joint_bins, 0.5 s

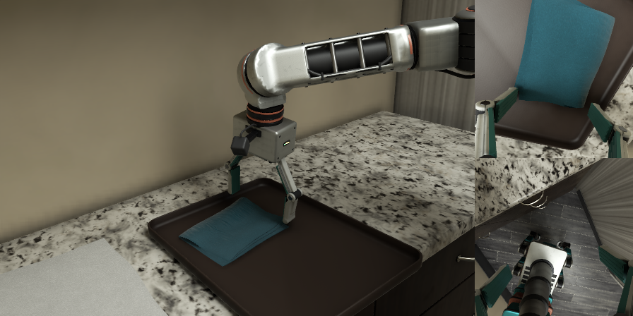R joints 124 7 -98 95 -89 102 -159, 418 29 1159, 0 0 -100, 51 -86 0, 144. L joints 94 -10 97 109 69 95 17, 427 615 955, 13 9 -99, 55 82 15, 122. Torso joints 320. Camera -339 528 1376, 91 15 -39, 14 -99 -5

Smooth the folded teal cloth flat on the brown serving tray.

128 128 128 128 128 128 128 255 125 137 133 114 122 133 131 231 128
